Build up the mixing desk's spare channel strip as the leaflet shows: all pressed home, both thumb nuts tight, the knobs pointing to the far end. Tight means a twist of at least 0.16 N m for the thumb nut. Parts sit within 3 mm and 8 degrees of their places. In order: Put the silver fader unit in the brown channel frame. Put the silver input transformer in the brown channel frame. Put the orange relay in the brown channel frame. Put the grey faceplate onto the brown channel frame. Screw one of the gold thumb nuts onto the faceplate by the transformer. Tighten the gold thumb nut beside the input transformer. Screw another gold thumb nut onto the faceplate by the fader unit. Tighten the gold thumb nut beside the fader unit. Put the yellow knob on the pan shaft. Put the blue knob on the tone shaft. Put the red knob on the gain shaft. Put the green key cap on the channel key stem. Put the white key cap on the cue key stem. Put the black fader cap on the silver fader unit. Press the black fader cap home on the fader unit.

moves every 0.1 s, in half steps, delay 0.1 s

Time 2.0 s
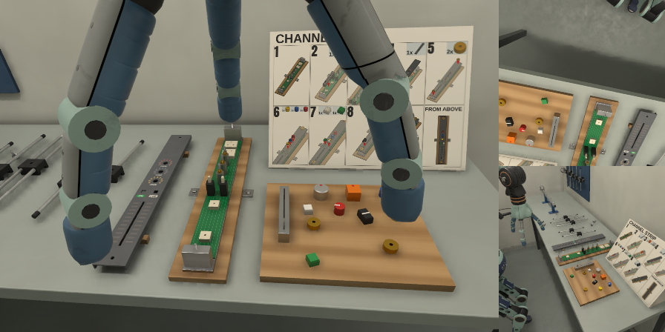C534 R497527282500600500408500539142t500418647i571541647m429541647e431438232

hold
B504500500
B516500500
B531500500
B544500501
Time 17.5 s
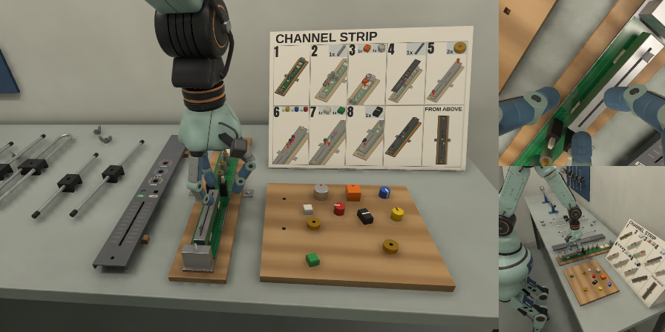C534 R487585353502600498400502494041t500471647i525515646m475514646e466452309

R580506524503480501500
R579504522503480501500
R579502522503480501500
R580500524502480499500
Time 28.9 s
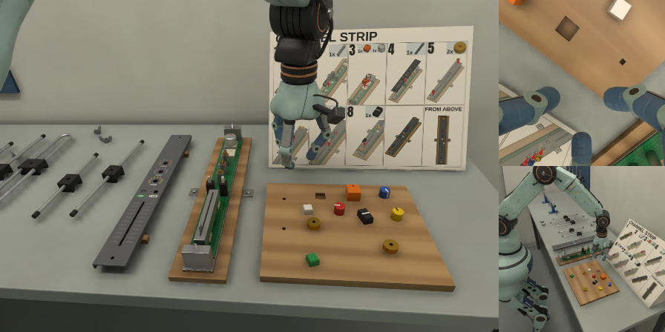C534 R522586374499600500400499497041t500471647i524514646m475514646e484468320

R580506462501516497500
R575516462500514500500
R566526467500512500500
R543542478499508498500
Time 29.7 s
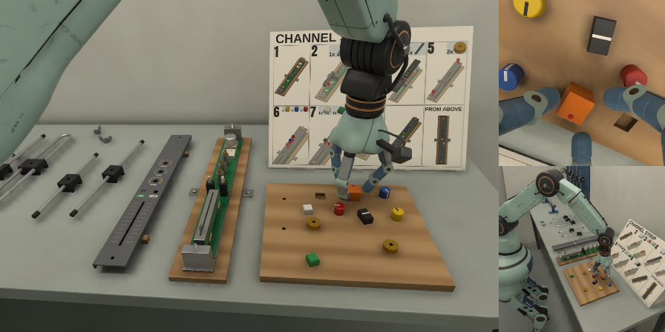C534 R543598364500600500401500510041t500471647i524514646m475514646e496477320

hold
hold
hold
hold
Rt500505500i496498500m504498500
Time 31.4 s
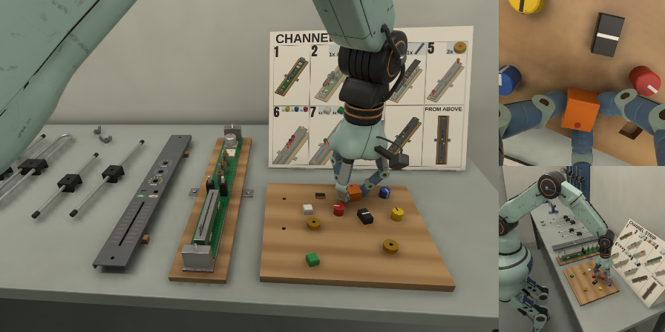C534 R543600365500600500401500510020t500479646i516510645m488507644e497478321

Rt500516493i485489492m513492492
Rt500517492i484488491m514491491
hold
Rt500499498i501500498m498501498
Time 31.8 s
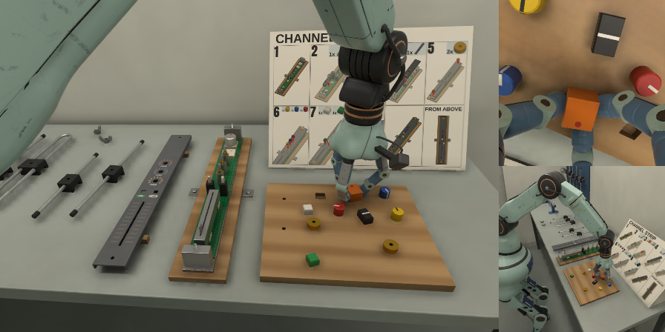C534 R543600365500600500401500510019t500479646i515510645m489507644e497478321

Rt500488499i506504498m493504499
Rt500489498i507504498
Rt500487499i508504499m493504499
Rt500490501i504502502m492504502
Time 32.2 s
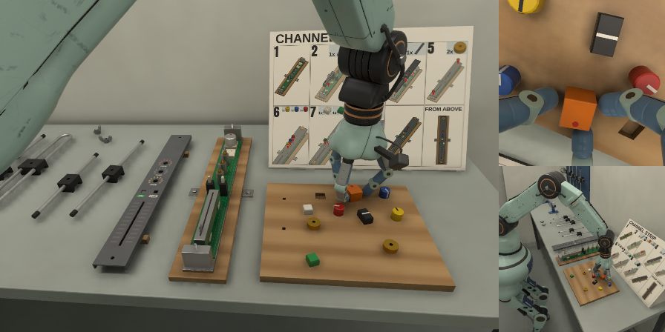C534 R543600365500600500401500510034t500469644i520513643m484510642e497478321

Rt500495502i500499503m495502503
Rt500499502i498498502m498501503
Ri498498502m500500503
hold
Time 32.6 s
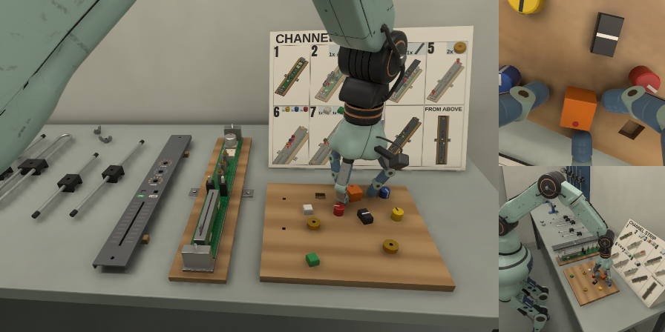C534 R543600365500600500401500510043t500462646i522513646m478513646e497478321

hold
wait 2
R497500499500488500500
R494498497500478500500
R492498498500474500500
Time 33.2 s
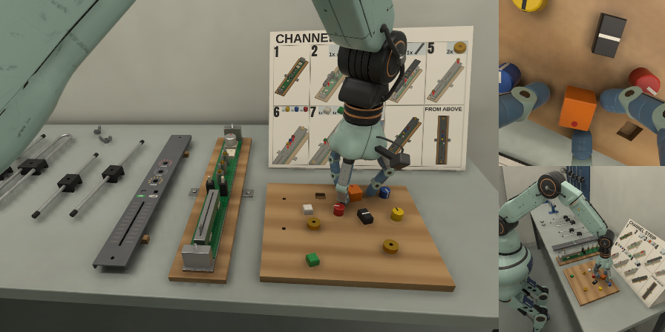C534 R542600364500600500400500504043t500462646i522513647m478513647e497478321

R492500498500474500500
R494502497500474500500
R495500496500474500500
R496500497500484500500
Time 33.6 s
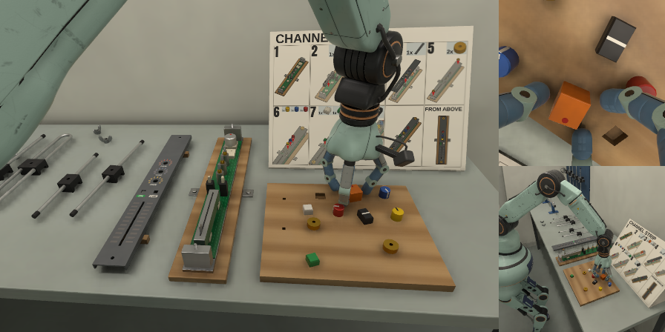C534 R541600364500600500401500485043t500462646i521513647m478513647e496477320

hold
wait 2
Rt500504501i496497500m505497500
hold
Rt500504500i496497500m505497500
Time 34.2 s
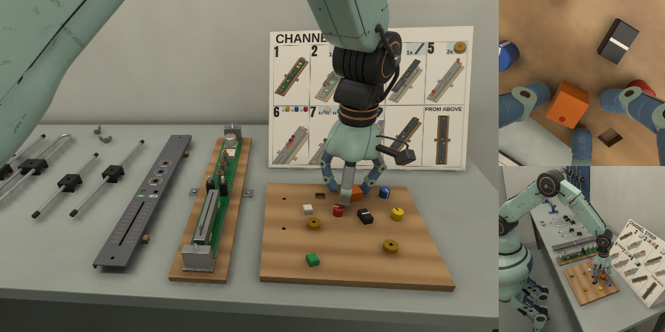C534 R541600364500600500402500480038t500464647i520512647m480512647e495476320

Rt500506500i495497500m505497500
Rt500506500m505497500
Rt500501500i495497500m505497500
Ri495497500m505497500
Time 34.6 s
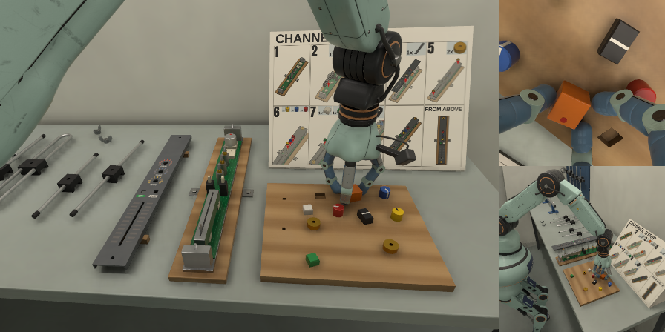C534 R541600364500600500402500480028t500469647i515509647m485509647e496476320

Ri495497500m505497500
Ri495497500m505497500
Ri495497499m506497499
Ri495497499m506496499
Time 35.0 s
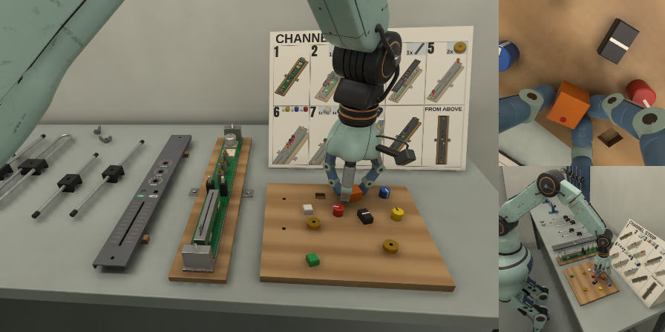C534 R541600364500600500402500480020t500467647i510505647m491505648e495476320

Rt500506498i494497497m506496496
Rt500517494i484491489m516490488
Rt500526489i474485478m525484478
R500490500t500528488i472484475m527483475
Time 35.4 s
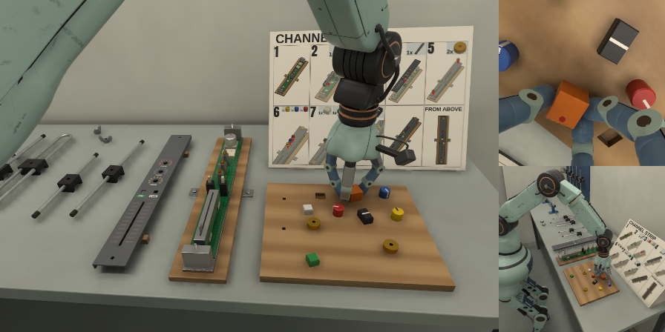C534 R541600364500600500402500480014t500469646i506504646m495504646e496476320

R502474499
R495458503t500526488m528483475
R484446509500502500500
R465452520500504500500
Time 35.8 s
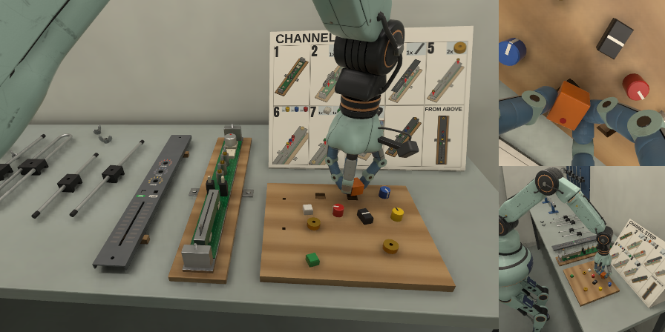C534 R540593364500600500402500481013t500470646i505504645m495504646e492472318

R444472531500506500500
R434488537498508501500
R432492538498510501500
R432494538501510502500
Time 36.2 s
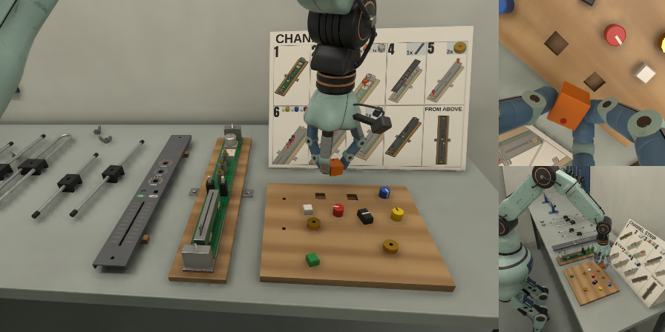C534 R528587371500600500401500486013t500470646i505504645m495504646e485468320

R434492537501508502500
R430492539500508500500
R429492540500510500500
R429492537501510502500
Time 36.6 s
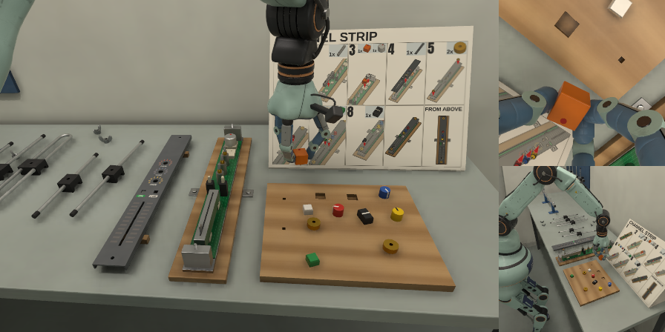C534 R513586379501600500400501493013t500470646i505504645m495504646e477466323

R431490536501510502500
R432492538500508500500
R434498546500508500500
R437502551501510502500
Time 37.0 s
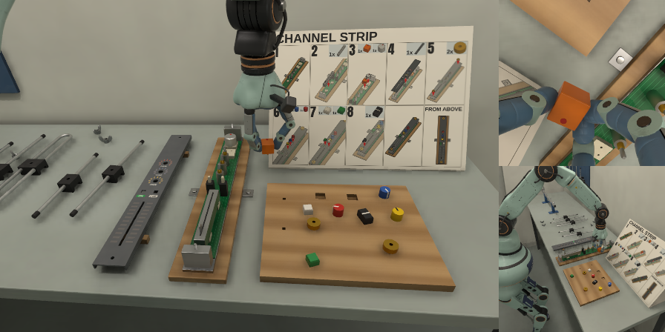C534 R500584386501600500400501499013t500470646i505504645m495504646e472466325

R445504556501510502500
R445504558500510500500
R447506557500508500500
R456514548501508502500
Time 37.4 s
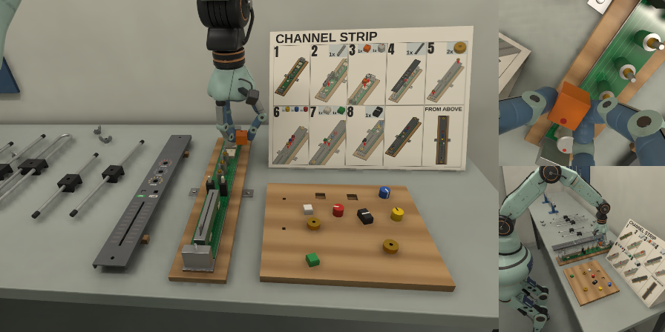C534 R485585399501600500400501507013t500470646i505504645m495504646e465472333

R473530529
R486536515
R494532506
R499520503
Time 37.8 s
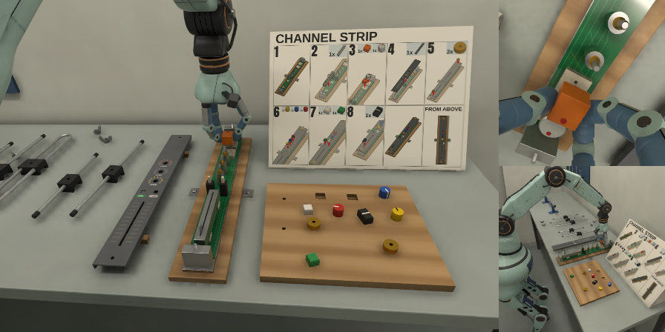C534 R480591405500600500400500510012t500470646i505504645m495504646e464477337

hold
R500502500
hold
hold
R500502500499502498500
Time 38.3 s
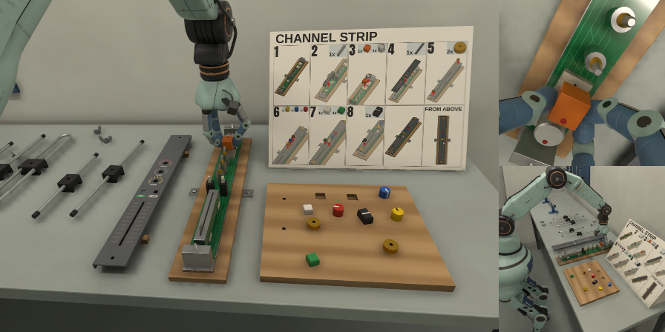C534 R480593405500600500400500510012t500470646i505504645m495504646e464478338

R498506501498504497500
R499508503496504497500
R499508503497504499500
R501506502t500525489
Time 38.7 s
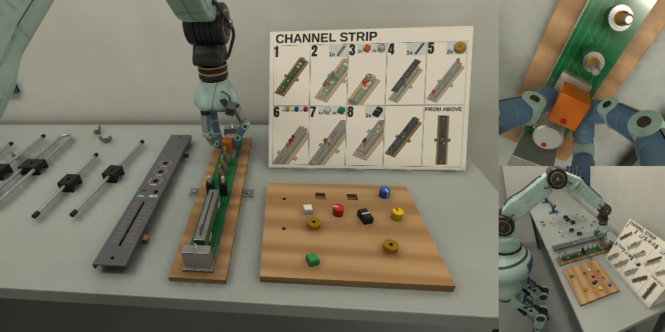C534 R480594405501600499401501512012t500470646i505504645m495504646e464479339

hold
hold
hold
R500500500499500498500
R502502499499498498500
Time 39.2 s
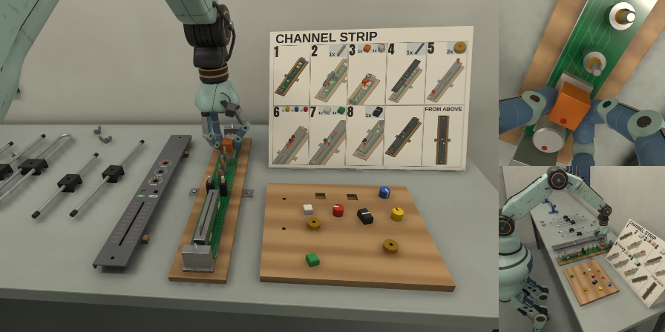C534 R480595406501600498401501513012t500470646i505504645m495504646e464479339

R502504499
R502506499
R502508499
R501508497
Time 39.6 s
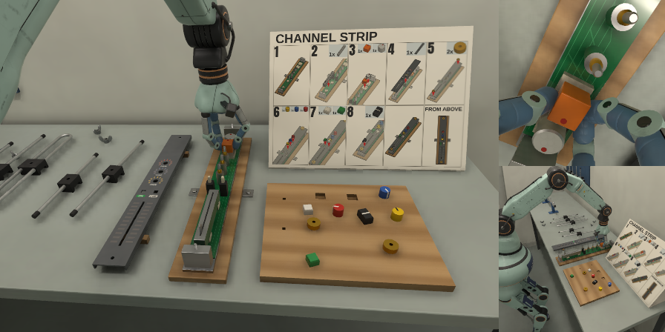C534 R480595405502600498401502512013t500471646i505504645m495505646e464480339

R501508497
R502510499
R502510499
R501510497
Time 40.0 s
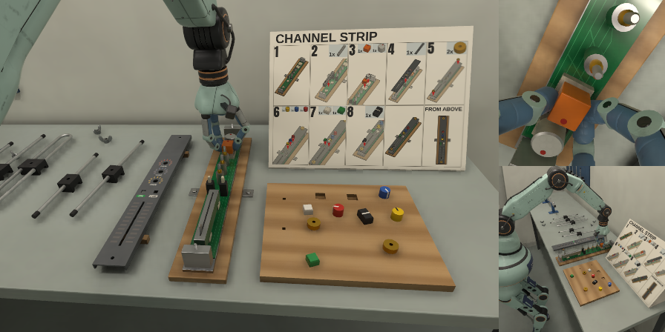C534 R480596405502600498401502512012t500471646i505504645m495504646e464480340

R501512497
R502514499
hold
hold
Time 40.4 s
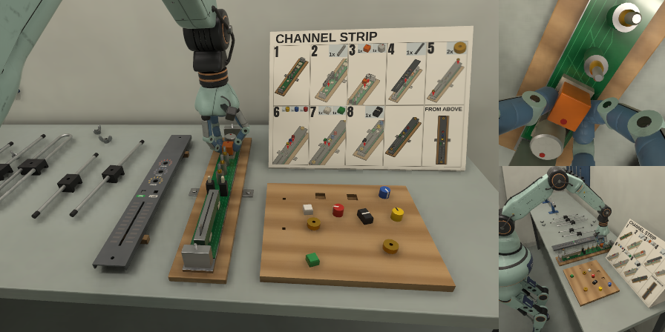C534 R480597406502600498401502512012t500471646i505504645m495505646e464481340

R499504498
R500500500
R500498500
R499494498
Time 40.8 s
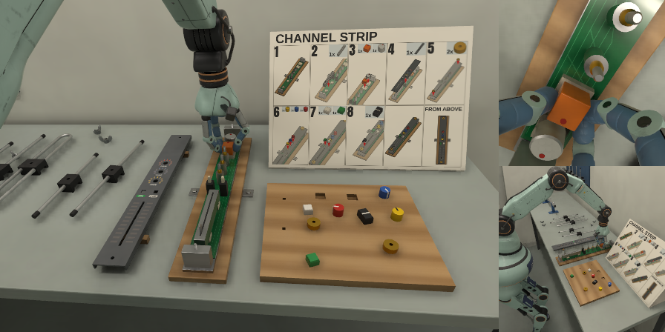C534 R480597406502600498401502512012t500471646i505504645m495504646e464481340

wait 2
Rt500519492i479487483m522486482
Rt500507498i492495495m508495495
Rt500499500i501500500m499500500
Rt500497500i503502500m498501500
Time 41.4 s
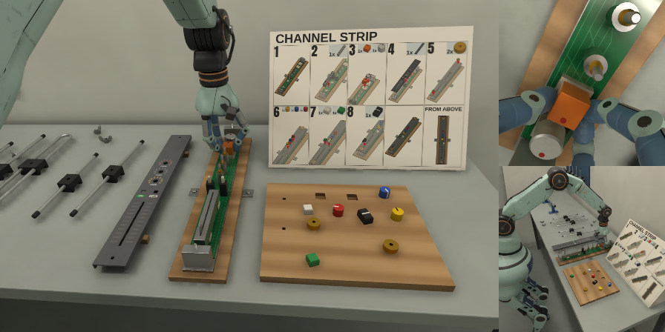C534 R480596405502600498401502512014t500469646i506505646m495505646e464480340

Rt500496500i504502500m496502500
Rt500483500i523513501m477513500
Ri524513501m471515499
Rt500492500m478511500
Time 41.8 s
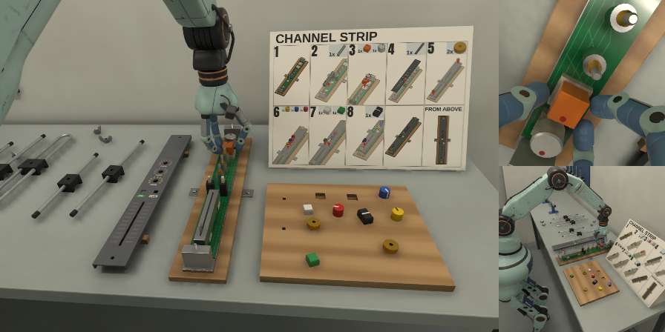C534 R480596405502600498401502512051t500454647i523514647m477515647e464480339

Rt500503500m490504500
Rt500508500
Rt500508500
Rm501500500
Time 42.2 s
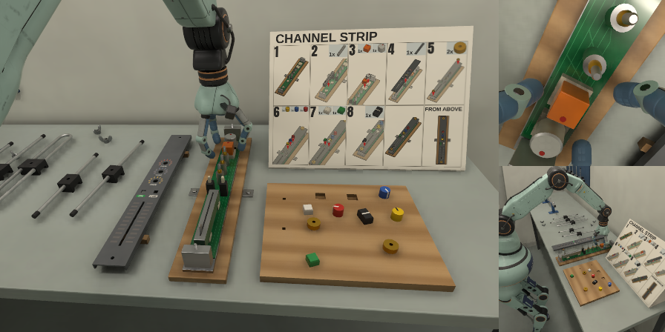C534 R480596405502600498401502512061t500460647i532519647m467519646e464480340

hold
hold
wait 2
R502482499t500488500i511506500m489506500
R499462498501500502500t500485500i514507500m486508500
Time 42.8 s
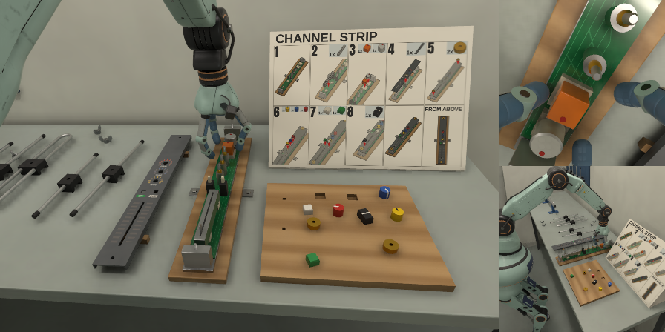C534 R480595405502600498401502512064t500459647i534520647m466520647e464479339

R484452488
R466454476501500502500
R446472466m498501500
R431492459501498502500i501501500
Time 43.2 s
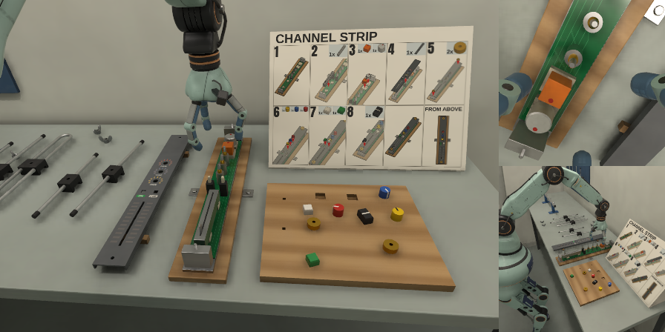C534 R473586401501600499401501512089t500447647i546526647m454527647e460471333

R426506454501498502500
R430508452
R429508451
R427508452
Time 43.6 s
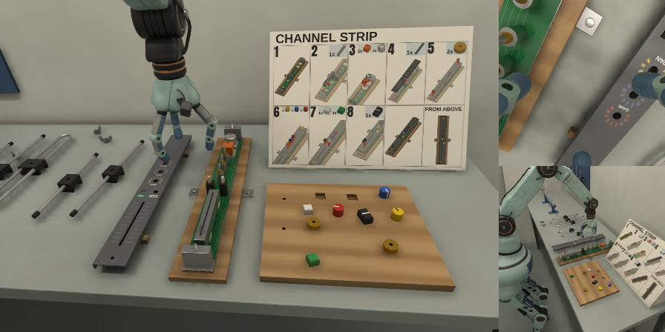C534 R459587392501600500401501511090t500447647i546526647m454527647e455465329

R424506451501498502500
R428508453
R448520465
R470532480498500501500
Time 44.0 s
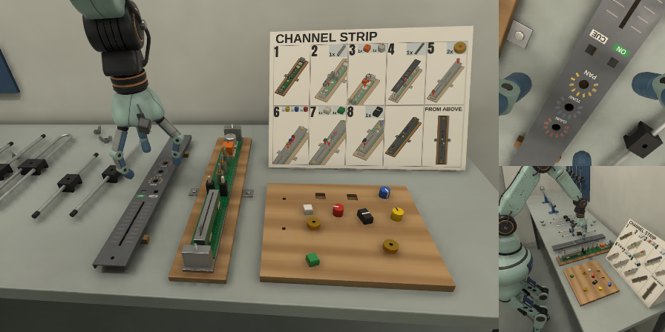C534 R444589381500600501401500511090t500447647i546526647m454527647e449460325

R489534492
R496528497
R499516498
R500506500
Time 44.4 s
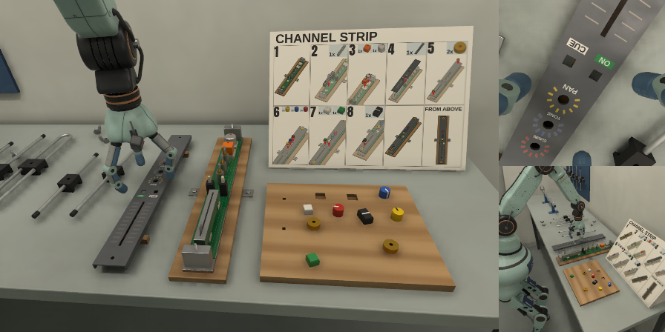C534 R441596380500600500401500510090t500447647i546526647m454527647e447463328

hold
hold
R501504502
R504510503
R504518503
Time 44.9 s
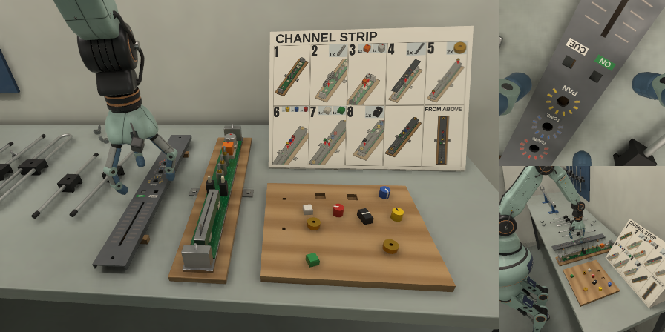C534 R441597380500600500401500510090t500447647i546526647m454527647e447464329

R501524502
R501522502
R503518501
R504514500
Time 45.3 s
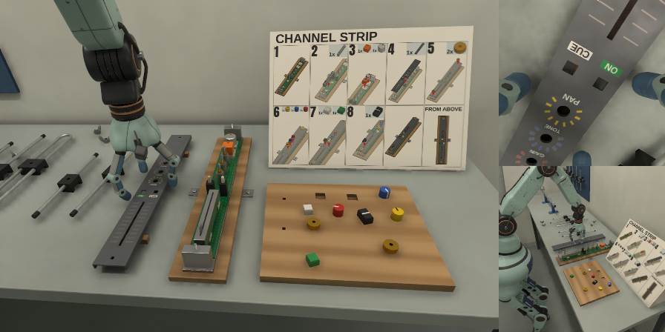C534 R442601380500600500401500510090t500447647i546526647m454527647e447467332

R504508500
hold
hold
hold
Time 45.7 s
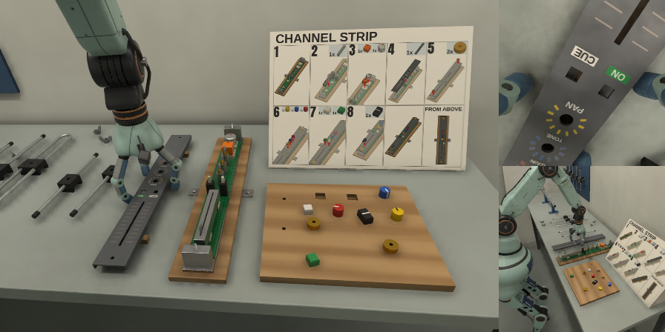C534 R443603380500600500401500510090t500447647i546526647m454527647e447468332

Rt500519500
Rt500517501
Rt500516501
Rt500515500
Rt500516499
